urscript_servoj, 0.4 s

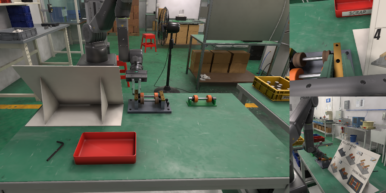R joints -36 58 120 -136 50 -3, 490 226 86, 78 -9 -62, -11 -99 1, 17. Torso joints 532. Base. Camera 1335 141 504, -88 13 -46, 14 99 2
servoj([-0.6310, 1.0070, 2.0858, -2.3724, 0.8711, -0.0503])
rq_move(215)
set_torso([0.532])
set_base([0.000, 0.000, 0.0000])

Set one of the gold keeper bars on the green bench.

servoj([-0.6858, 0.9230, 2.1752, -2.2557, 0.8810, -0.0433])
rq_move(254)
set_base([0.000, 0.000, 0.0001])
